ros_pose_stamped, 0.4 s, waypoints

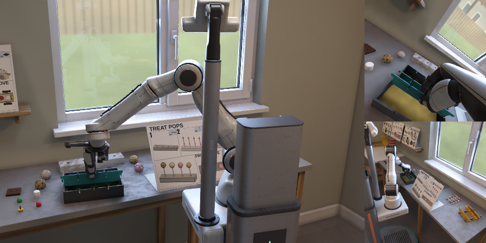R 391 537 96, 9 2 -100, 100 4 9, 0, tips 22 56 176, 33 75 178, 10 75 178, -15 61 79, -31 60 72. Base. Camera -1197 548 832, 92 -24 -30, -25 -97 2
pose: {position: {x: 0.3913, y: 0.5373, z: 0.0957}, orientation: {x: 0.693, y: 0.720, z: 0.036, w: 0.025}}
gripper: {position: 0.0000}
thumb: {thumb_x: 0.0217, thumb_y: 0.0560, thumb_z: 0.1761}
index: {index_x: 0.0331, index_y: 0.0745, index_z: 0.1778}
middle: {middle_x: 0.0097, middle_y: 0.0747, middle_z: 0.1777}
ring: {ring_x: -0.0147, ring_y: 0.0614, ring_z: 0.0794}
little: {little_x: -0.0313, little_y: 0.0597, little_z: 0.0721}
base: {forward: 0.0000, left: 0.0000, turn_left: 0.000}

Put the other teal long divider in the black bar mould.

pose: {position: {x: 0.3913, y: 0.5365, z: 0.0851}, orientation: {x: 0.692, y: 0.720, z: 0.036, w: 0.025}}
thumb: {thumb_x: 0.0237, thumb_y: 0.0720, thumb_z: 0.1705}
index: {index_x: 0.0310, index_y: 0.0654, index_z: 0.1741}
middle: {middle_x: 0.0080, middle_y: 0.0670, middle_z: 0.1740}
ring: {ring_x: -0.0150, ring_y: 0.0619, ring_z: 0.0790}
little: {little_x: -0.0306, little_y: 0.0596, little_z: 0.0721}
